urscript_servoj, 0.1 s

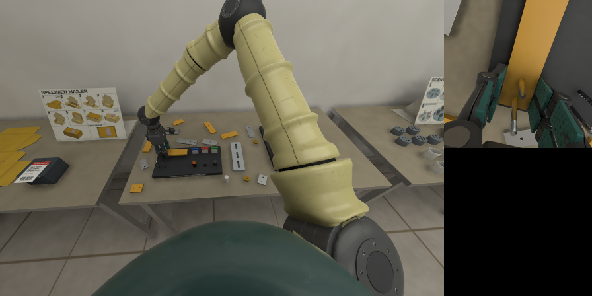R joints 121 12 38 99 -57 -47 -7, 738 -11 50, 0 0 -100, -91 41 0, 40. Torso joints 654. Base. Head -28 47. Camera 121 -38 652, 60 -32 -73, -47 -88 0
servoj([2.1148, 0.2117, 0.6642, 1.7321, -0.9875, -0.8214, -0.1172])
rq_move(165)
set_torso([0.654])
set_base([0.000, 0.000, 0.0000])
set_head([-0.4882, 0.8241])

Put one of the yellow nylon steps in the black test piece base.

servoj([2.1026, 0.2075, 0.6580, 1.7289, -0.9950, -0.8097, -0.1136])
rq_move(130)
set_base([0.000, 0.000, 0.0001])
set_head([-0.4868, 0.8238])
